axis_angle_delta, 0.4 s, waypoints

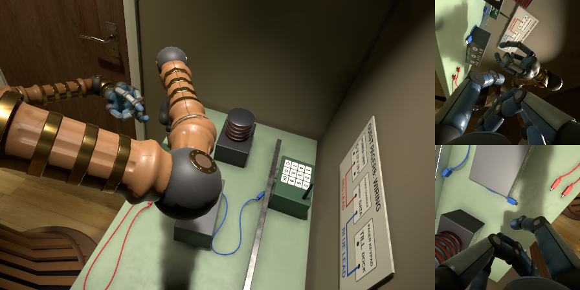R 631 -70 143, 12 -16 -98, -47 86 -20, 0, tips 0 35 115, 22 0 179, 0 -6 140, -22 0 179. L 552 118 151, 28 -95 16, 90 32 31, 0, tips 0 -35 115, 22 0 179, 0 7 139, -22 0 179. Base. Camera 317 -643 832, 42 55 -72, 86 -49 13

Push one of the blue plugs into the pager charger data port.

right position: -0.7 -1.0 -0.7; rotation: -0.28 0.29 0.92 17.1; thumb: 0.0 -0.1 0.4; index: 0.0 0.0 0.0; middle: 0.0 -0.6 -0.9; ring: 0.0 0.0 -0.1
left position: 2.1 -3.4 -3.0; rotation: -0.81 0.54 -0.20 1.9; thumb: 0.0 0.1 0.7; index: 0.0 0.0 0.0; middle: 0.0 0.6 -0.8; ring: 0.0 0.0 0.0
base: 0.0 0.0 0.0
